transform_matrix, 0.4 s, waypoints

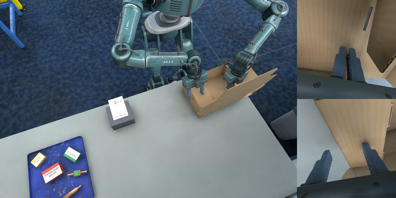R 505 -83 105, 43 10 -90, -3 99 10, 56. L 498 151 31, 17 2 -98, -2 100 1, 5. Base. Camera 782 -430 876, -39 13 -91, 33 94 -1
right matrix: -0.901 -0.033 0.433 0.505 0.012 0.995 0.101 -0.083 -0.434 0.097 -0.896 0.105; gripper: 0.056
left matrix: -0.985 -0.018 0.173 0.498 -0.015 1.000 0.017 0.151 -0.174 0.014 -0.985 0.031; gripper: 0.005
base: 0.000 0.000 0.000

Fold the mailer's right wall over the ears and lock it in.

right matrix: -0.907 -0.034 0.419 0.508 0.018 0.993 0.117 -0.083 -0.420 0.114 -0.900 0.101
left matrix: -0.986 -0.018 0.165 0.501 -0.015 1.000 0.022 0.151 -0.166 0.019 -0.986 0.028; gripper: 0.000
base: 0.001 0.000 0.001
